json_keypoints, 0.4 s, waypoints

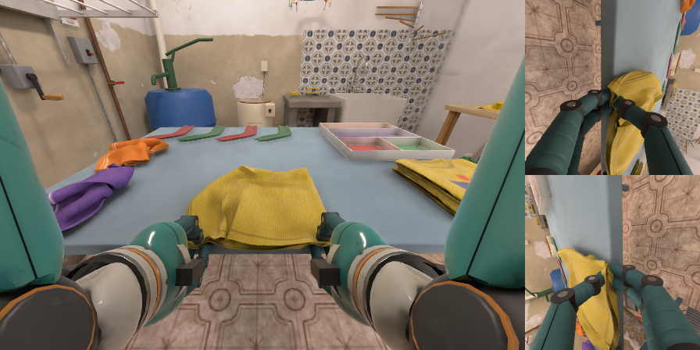R 403 -96 8, 78 0 -63, -63 0 -78, 2, tips 0 -14 146, 12 4 147, -12 5 147. L 403 102 9, 78 0 -62, 62 -1 78, 0, tips 0 8 147, 12 -7 148, -12 -6 148. Base. Head 0 29. Camera 199 0 247, 88 0 -48, 0 -100 0
{"right": {"points": [309.3, -95.7, 83.2, 409.7, -95.5, 16.6, 396.2, -95.6, -0.2], "thumb": [0.0, -14.0, 145.9], "index": [11.5, 4.2, 147.4], "middle": [-11.5, 5.1, 146.7]}, "left": {"points": [309.2, 102.8, 83.8, 409.5, 102.4, 17.2, 397.1, 102.5, 1.5], "thumb": [0.0, 8.5, 147.0], "index": [11.5, -6.5, 147.8], "middle": [-11.5, -6.2, 147.8]}, "base": [0.0, 0.0, 0.000], "head": [-0.001, 0.499]}

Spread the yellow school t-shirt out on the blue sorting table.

{"right": {"points": [310.7, -96.5, 100.7, 410.6, -96.4, 33.6, 398.2, -96.4, 17.9], "thumb": [0.0, -7.2, 143.6], "index": [11.5, -1.8, 145.0], "middle": [-11.5, 0.2, 144.5]}, "left": {"points": [308.8, 104.2, 99.6, 408.8, 104.4, 32.5, 396.3, 104.3, 16.9], "thumb": [0.0, -2.5, 142.4], "index": [11.5, 1.8, 144.6], "middle": [-11.5, 0.2, 145.0]}, "base": [0.1, -0.2, 0.000]}
